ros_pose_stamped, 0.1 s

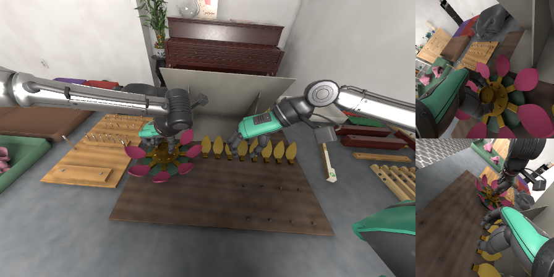R 384 -226 116, 0 0 -100, 40 91 0, 33, tips 15 23 125, 24 71 126, 6 71 125, -10 40 66, -21 40 59. L 502 1 79, 0 0 -100, -80 -60 0, 37, tips 15 -19 124, 23 -71 125, 6 -72 125, -10 -40 62, -21 -39 56. Base. Camera 172 -27 429, 67 -25 -70, -29 -95 6
right_pose: {position: {x: 0.3841, y: -0.2257, z: 0.1165}, orientation: {x: 0.206, y: 0.978, z: 0.000, w: 0.001}}
right_gripper: {position: 0.0332}
right_thumb: {thumb_x: 0.0150, thumb_y: 0.0227, thumb_z: 0.1249}
right_index: {index_x: 0.0242, index_y: 0.0712, index_z: 0.1256}
right_middle: {middle_x: 0.0059, middle_y: 0.0707, middle_z: 0.1249}
right_ring: {ring_x: -0.0099, ring_y: 0.0401, ring_z: 0.0659}
right_little: {little_x: -0.0214, little_y: 0.0395, little_z: 0.0591}
left_pose: {position: {x: 0.5024, y: 0.0007, z: 0.0792}, orientation: {x: -0.894, y: 0.448, z: -0.001, w: 0.002}}
left_gripper: {position: 0.0373}
left_thumb: {thumb_x: 0.0152, thumb_y: -0.0190, thumb_z: 0.1242}
left_index: {index_x: 0.0233, index_y: -0.0710, index_z: 0.1249}
left_middle: {middle_x: 0.0062, middle_y: -0.0716, middle_z: 0.1247}
left_ring: {ring_x: -0.0100, ring_y: -0.0399, ring_z: 0.0617}
left_little: {little_x: -0.0207, little_y: -0.0392, little_z: 0.0559}
base: {forward: 0.0000, left: 0.0000, turn_left: 0.000}

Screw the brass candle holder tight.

right_pose: {position: {x: 0.3841, y: -0.2254, z: 0.1165}, orientation: {x: 0.206, y: 0.978, z: -0.001, w: 0.001}}
right_gripper: {position: 0.0333}
right_thumb: {thumb_x: 0.0149, thumb_y: 0.0220, thumb_z: 0.1248}
right_index: {index_x: 0.0241, index_y: 0.0712, index_z: 0.1256}
right_ring: {ring_x: -0.0099, ring_y: 0.0401, ring_z: 0.0654}
right_little: {little_x: -0.0212, little_y: 0.0395, little_z: 0.0591}
left_pose: {position: {x: 0.5026, y: 0.0004, z: 0.0779}, orientation: {x: -0.878, y: 0.479, z: -0.001, w: 0.002}}
left_gripper: {position: 0.0224}
left_thumb: {thumb_x: 0.0162, thumb_y: -0.0420, thumb_z: 0.1192}
left_index: {index_x: 0.0223, index_y: -0.0610, index_z: 0.1229}
left_middle: {middle_x: 0.0062, middle_y: -0.0616, middle_z: 0.1217}
left_ring: {ring_x: -0.0100, ring_y: -0.0399, ring_z: 0.0587}
left_little: {little_x: -0.0207, little_y: -0.0390, little_z: 0.0546}
base: {forward: -0.0002, left: 0.0001, turn_left: 0.000}
